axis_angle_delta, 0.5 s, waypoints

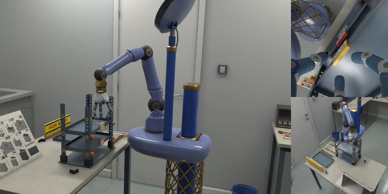R 313 267 254, -1 -7 -100, 100 9 -1, 45, tips 0 -30 147, 26 15 147, -26 15 146. Base. Camera -498 1845 738, 32 -93 -20, -94 -33 3

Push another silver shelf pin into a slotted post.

position: 0.0 0.0 0.0; rotation: -0.53 0.42 -0.74 0.1; gripper: 4.5; thumb: 0.0 -0.1 0.0; index: 0.0 0.0 0.0; middle: 0.0 0.0 0.0
base: -1.0 0.2 0.0
